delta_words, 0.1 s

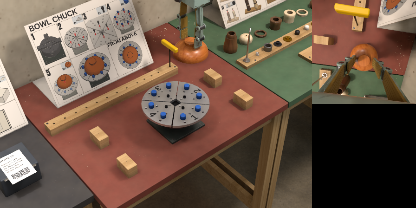R 105 1116 1678, 0 100 0, -61 0 79, 72. Camera 1192, -2 65 76, 100 3 0

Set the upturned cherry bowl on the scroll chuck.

R right 1 up 1 near 1 close 32
